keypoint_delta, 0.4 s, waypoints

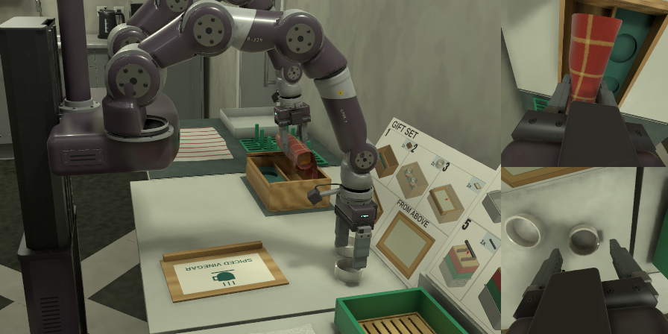R 229 573 1028, 0 100 0, 24 0 -97, 85. L 140 490 1501, 12 99 3, -96 13 -24, 46. Base. Camera 1486, 1 35 94, 100 -2 0

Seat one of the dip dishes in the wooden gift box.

R500535501512500456488501546 L513544494510498503490501498 B501500500
